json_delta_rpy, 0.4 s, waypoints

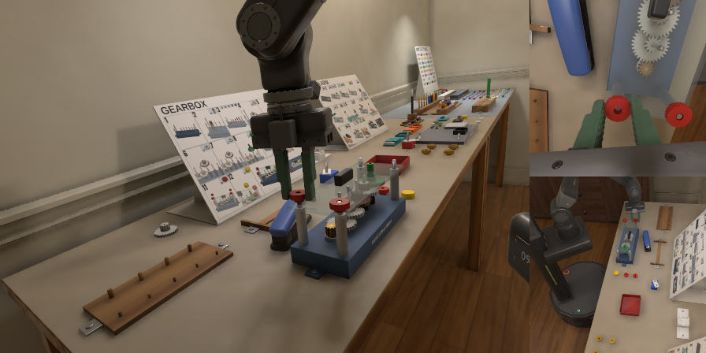R 460 -140 120, 0 0 -100, -95 31 0, 27. Base. Camera 437 336 287, 14 -95 -28, -99 -11 -12

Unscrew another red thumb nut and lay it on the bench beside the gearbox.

{"arm": {"position": {"x": 0.8, "y": -0.2, "z": 2.6}, "rotation": {"roll": -0.1, "pitch": -0.3, "yaw": 55.9}, "grip": 0.14}}
